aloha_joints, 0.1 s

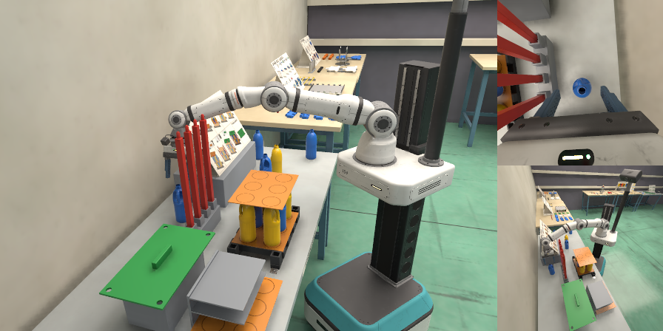R joints 34 70 38 18 68 101, 735 -384 206, 24 19 -95, 62 -78 0, 78. Torso joints 549. Base. Camera 1151 886 868, -45 -78 -43, -85 52 -5
[0.601, 1.229, 0.657, 0.322, 1.179, 1.755, 0.71, 0.549, 0.000, 0.000, 0.000]

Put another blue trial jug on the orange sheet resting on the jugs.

[0.598, 1.271, 0.598, 0.323, 1.207, 1.721, 0.71, 0.549, 0.000, 0.000, 0.000]
